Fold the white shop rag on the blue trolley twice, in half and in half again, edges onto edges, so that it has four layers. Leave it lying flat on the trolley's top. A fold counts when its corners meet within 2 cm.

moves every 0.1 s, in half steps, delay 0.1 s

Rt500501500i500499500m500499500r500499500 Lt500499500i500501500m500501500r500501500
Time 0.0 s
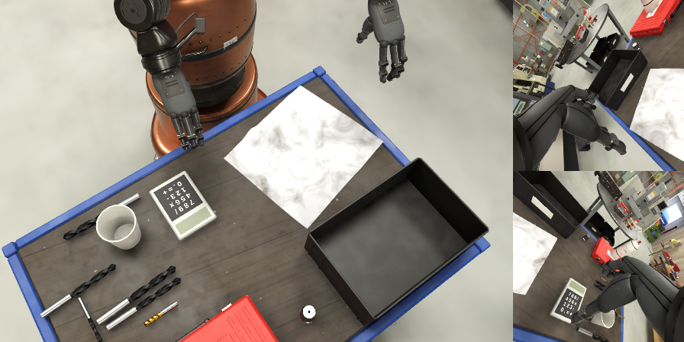C564 R470674361501600500538500408081t513490603i518589604m503590605r489590602e410589429 L555665390500600499462500592081t513510603i518411604m503411605r489410602e528587481

R518512500500494500500t500505501i500495501m500495500r500495500 L496516504500494500500t500496501i500505501m500505500r500505500
R547532501500486500500t500504501i500493501 L490540511500486500500i500507501
R564546501500480500500t500506501m500495500r500495500 L487560513500482500500t500494501m500505500r500505500
R570550499498480499500t500503500i500498500m501500500r500496500 L486568515500480500500t500497501i500501500m500501500r500504500
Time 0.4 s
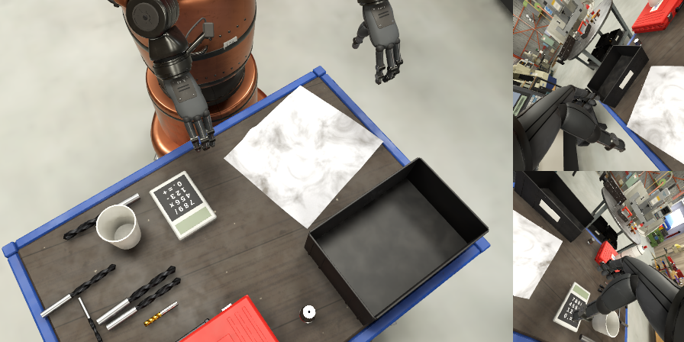C564 R478680362501600500546500411077t513494604i518582605m503585605r490585602e415593424 L553672391500600499454500589077t513506604i518418605m503415605r490415602e524586477

R569552500498480499500t500513502i500494501m500497500 L485568517499478497500t500486502i500506501m500503500
R569554500498478499500t500501500i500499500m500499500 L485568517499478497500t500498500i500501500m500501500r500502500
R567556500498478499500t500513501i500493501m500495500 L483568516500480500500t500486501i500508501m500505500
R567556500498480499500t500497499i500501499m500499500 L486572515500480500500t501476498i500514500m500508500
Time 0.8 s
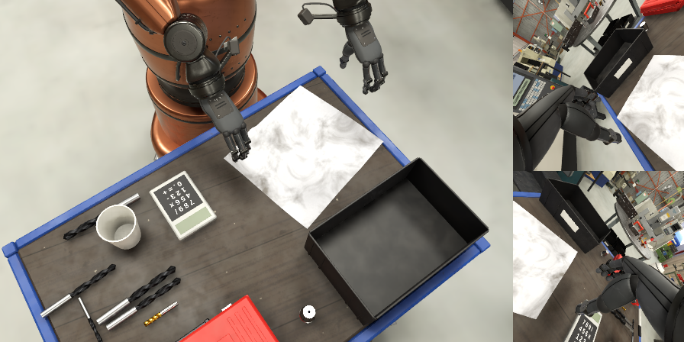C564 R493692362501600500560499420067t513502605i518579606m504583605r490582602e425601416 L550688395500600499441501581066t513498606i518421606m503418605r490418602e509589464

R563558500500482500500t500496499i500502499m500499500 L488574514498480499500t500497500i500503500m500503500
R558562500500482500500 L488574514499482497500t500512498i500493499m500498500
R552564499498484499500 L488576514501484498500
R547564501498486499500i500501500 L490576511500486500500
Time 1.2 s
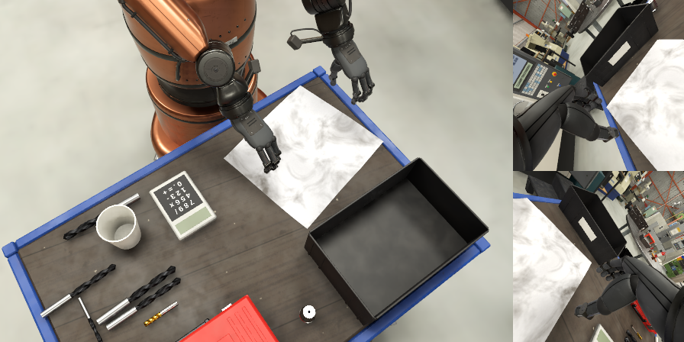C564 R506705361501600499570499428070t513498604i518580605m504581605r490582602e435613410 L547704398501600499431501572065t513498605i518421606m503420605r490418602e494600450

R538564501498488499500 L493574510500488500500
R524564501500492500500e540544491 L495570506500492500500t500502500i500499500
R512548499500496500500 L496550503
R504520500 L499522502
